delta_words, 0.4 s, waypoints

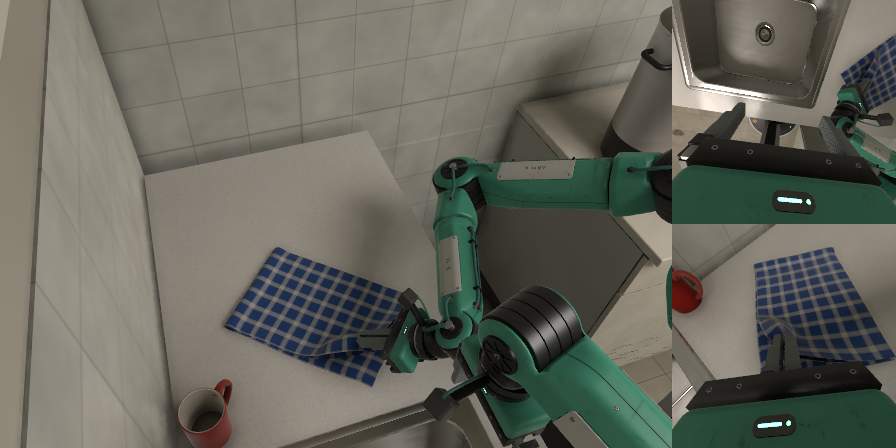R 63 909 511, -72 60 34, 43 0 90, 4. L 186 656 259, 0 100 0, -31 0 95, 110. Camera 973, 1 75 66, 100 -1 0

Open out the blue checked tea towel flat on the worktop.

R left 70 up 76 away 62 tipnear 3 ccw 20 tipright 14 close 4 L right 0 tipaway 0
